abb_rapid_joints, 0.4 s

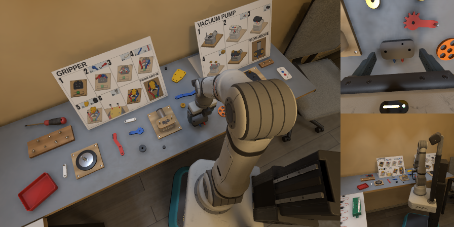R joints 74 5 139 0 36 -18, 147 -310 844, 0 0 -100, -84 -55 0, 93. Torso joints 380. Base. Camera 196 114 1651, 10 -46 -88, -99 -14 -3
MoveAbsJ [74.5,5.2,138.9,0.3,36.0,-17.9], vmax, fine, tool0;
g_MoveTo 93.4;
Set_torso [380.0];
Set_base [0.0,0.0,0.0];

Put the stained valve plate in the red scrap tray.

MoveAbsJ [66.1,-2.0,134.4,0.2,47.7,-9.5], vmax, fine, tool0;
g_MoveTo 96.4;
Set_base [-0.2,0.0,0.0];
